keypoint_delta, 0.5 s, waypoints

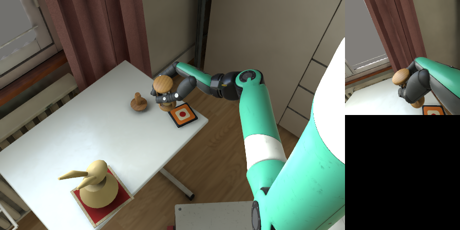R -39 730 566, -77 60 -21, -36 -13 92, 2, tips 22 45 151, 30 68 153, 6 66 153. Camera 1525, 0 83 56, 100 0 0

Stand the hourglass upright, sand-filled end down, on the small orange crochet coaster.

R560534511461438506469443499t500508498i500495498m500498499
